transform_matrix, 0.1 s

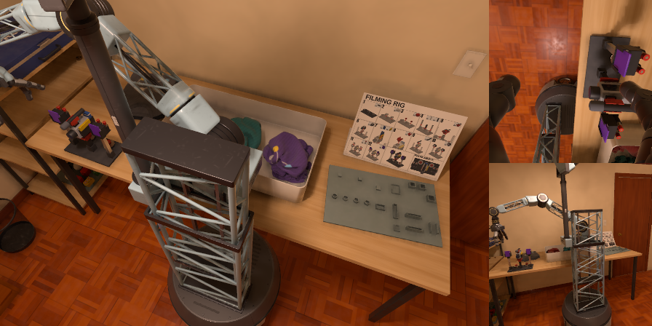R 23 837 346, 1 0 -100, 100 -2 1, 122, tips 0 -73 176, 30 125 157, 0 72 178, -30 124 157. Base. Camera -507 -310 1181, 57 22 -79, 36 -93 0
matrix: 0.017 1.000 0.011 0.023 1.000 -0.017 -0.004 0.837 -0.004 0.011 -1.000 0.346; gripper: 0.122; thumb: 0.000 -0.073 0.176; index: 0.030 0.125 0.157; middle: 0.000 0.072 0.178; ring: -0.030 0.124 0.157
base: 0.000 0.000 0.000

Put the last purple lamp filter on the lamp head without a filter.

matrix: 0.016 1.000 0.008 0.010 1.000 -0.016 -0.003 0.839 -0.003 0.008 -1.000 0.349; gripper: 0.142; thumb: 0.000 -0.084 0.176; index: 0.030 0.124 0.157; middle: 0.000 0.083 0.178
